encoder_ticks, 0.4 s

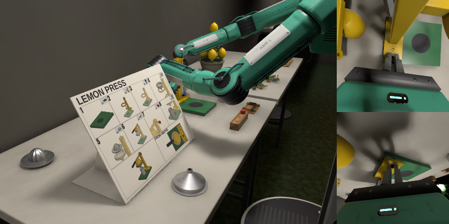R joints 64 16 -87 55 -77 70 89, 645 -29 42, -27 43 -86, -85 -53 0, 9. L joints 41 16 -41 66 66 -83 -74, 656 82 44, -9 -51 -86, -99 17 0, 9. Torso joints 801. Base. Camera 159 1221 500, 38 -84 -39, -91 -41 0
2778,2226,1056,2677,1177,2842,3064,9,2515,2230,1584,2799,2794,1106,1211,9,801,0,0,2048

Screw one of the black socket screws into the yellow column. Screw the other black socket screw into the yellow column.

2773,2343,1002,2916,993,2556,3700,0,2677,2118,1461,2494,2840,926,648,0,800,0,0,2048
